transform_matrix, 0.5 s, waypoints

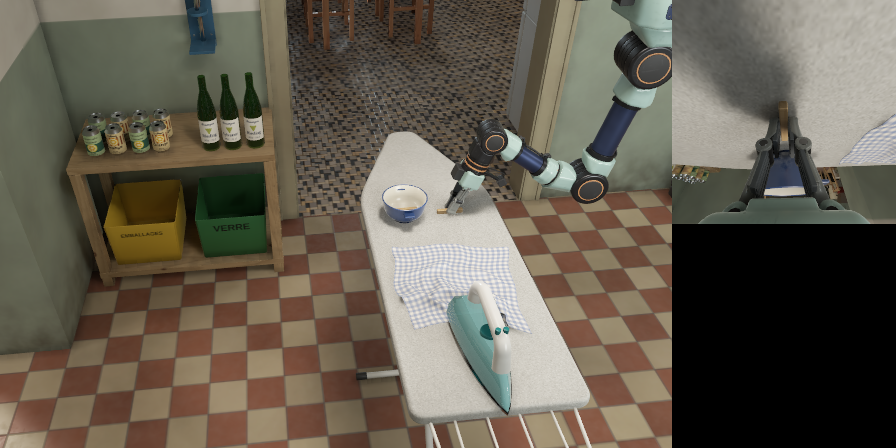R 414 -79 900, 37 -3 -93, 11 99 1, 9. Base. Camera 1014 1285 1985, -15 -77 -62, -98 21 -2
matrix: -0.924 0.107 0.367 0.414 0.102 0.994 -0.034 -0.079 -0.369 0.006 -0.929 0.900; gripper: 0.009
base: 0.000 0.000 0.000

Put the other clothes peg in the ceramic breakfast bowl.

matrix: -0.890 0.099 0.445 0.423 0.084 0.995 -0.052 -0.079 -0.448 -0.009 -0.894 0.965; gripper: 0.000
